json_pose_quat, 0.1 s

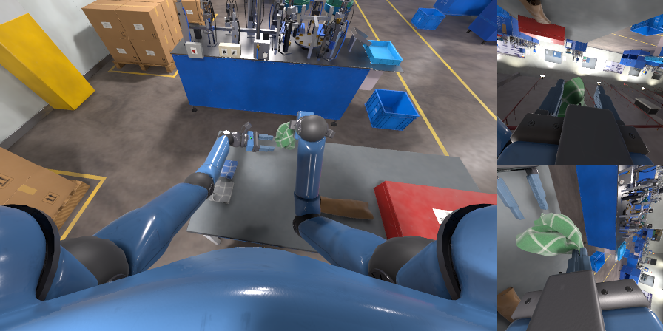R 604 -203 1194, 75 -10 -65, 65 -9 76, 2. L 632 -112 1036, 1 -98 -18, 100 1 0, 60. Base. Head 0 58. Camera 99 0 1682, 53 0 -85, 0 -100 0
{"right": {"position": [0.604, -0.203, 1.194], "rotation": [0.312, 0.684, 0.598, 0.276], "gripper": 0.002}, "left": {"position": [0.632, -0.112, 1.036], "rotation": [0.456, 0.540, 0.544, -0.452], "gripper": 0.060}, "base": [0.000, 0.000, 0.000], "head": [-0.001, 1.013]}

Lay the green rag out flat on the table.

{"right": {"rotation": [0.313, 0.684, 0.598, 0.276], "gripper": 0.000}, "left": {"position": [0.632, -0.114, 1.036]}}
